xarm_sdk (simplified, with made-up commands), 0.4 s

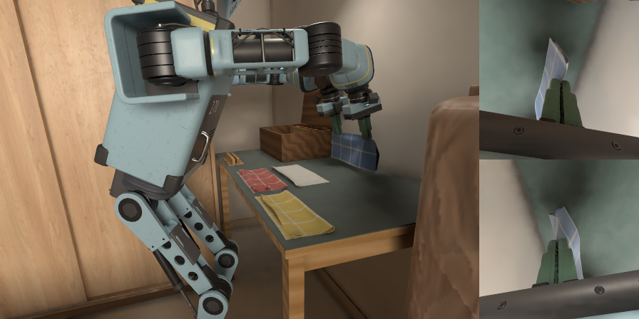R 594 103 919, 24 5 -97, -91 -33 -24, 2. L 538 256 918, 24 5 -97, 91 33 24, 2. Base. Camera 270 -787 1073, -12 96 -24, 99 11 -6
right.set_servo_cartesian([593.6, 102.5, 918.6, -165.8, -1.9, -70.3])
right.set_gripper_position(13)
left.set_servo_cartesian([538.1, 256.0, 918.0, 166.1, 2.1, 109.4])
left.set_gripper_position(13)
base.move(0.0, 0.0, 0.0)

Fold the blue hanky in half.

right.set_servo_cartesian([576.1, 92.8, 906.8, -165.7, -4.7, -71.1])
right.set_gripper_position(0)
left.set_servo_cartesian([520.1, 246.8, 907.2, 166.1, 4.9, 108.8])
left.set_gripper_position(0)
base.move(0.1, 0.1, 0.0)
